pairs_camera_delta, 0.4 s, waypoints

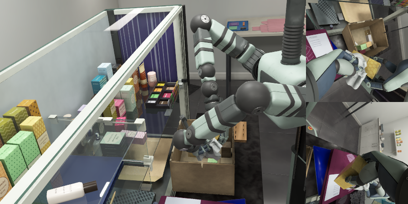R 254 147 1235, -21 92 34, 55 40 -73, 46, tips 13 8 104, 17 67 105, 3 66 105, -10 66 102. L 214 153 1198, 85 -15 51, 30 -64 -70, 0, tips 11 -36 104, 18 -43 106, 3 -41 106, -10 -38 102. Base. Camera 1093, -11 -88 -46

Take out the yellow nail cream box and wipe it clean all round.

R: position x=-2 y=+2 z=-1 rotation rx=+0.1 ry=-0.4 rz=+0.2 grip=-15 thumb thumb_x=+2 thumb_y=+35 thumb_z=-9 index index_x=+0 index_y=-20 index_z=-4 middle middle_x=+0 middle_y=-11 middle_z=-2 ring ring_x=+0 ring_y=-3 ring_z=-1 | L: position x=-2 y=+1 z=-1 rotation rx=+0.0 ry=+0.1 rz=+0.5 thumb thumb_x=+6 thumb_y=-28 thumb_z=-16 index index_x=-3 index_y=+20 index_z=-10 middle middle_x=+1 middle_y=+12 middle_z=-7 ring ring_x=+0 ring_y=+0 ring_z=+0 | base forward=+0 left=+0 turn_left=+0.0
